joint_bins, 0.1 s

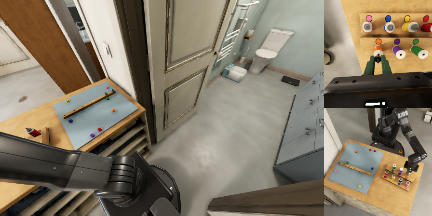R joints -47 43 55 0 83 50, 521 400 145, 0 0 -100, -5 -100 0, 17. Torso joints 396. Base. Head -45 48. Camera -113 -54 576, 47 -47 -74, -71 -71 0

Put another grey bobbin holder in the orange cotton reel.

128 128 129 128 127 128 0 128 128 128 128 128 128
